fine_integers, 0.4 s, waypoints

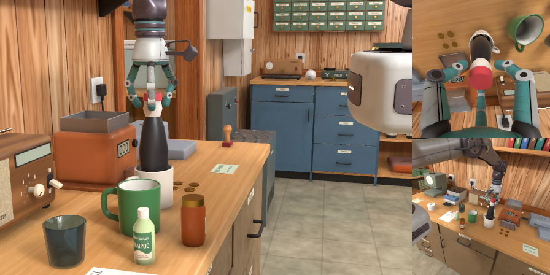R 514 -206 1073, 0 0 -100, 63 77 0, 48, tips 0 -31 123, 26 15 123, -26 15 123. Camera 179 689 1194, 24 -95 -20, -97 -24 0
51368,-20587,107262,-10594,-29573,10,4773,0,-3114,12295,2633,1520,12286,-2612,1508,12278

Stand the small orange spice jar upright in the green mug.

51015,-19943,109492,-10514,-29615,-30,5976,0,-3715,12307,3154,1832,12296,-3130,1818,12289
